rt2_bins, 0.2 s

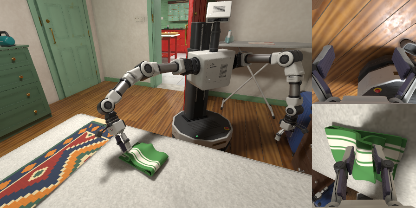R 492 -780 597, 48 26 -84, -66 -52 -54, 34. L 563 248 407, 0 0 -100, 0 -100 0, 96. Camera 1101 -828 1122, -85 29 -45, 33 94 -3

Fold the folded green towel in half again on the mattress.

0 122 124 130 123 136 126 165 128 128 128 128 128 128 0
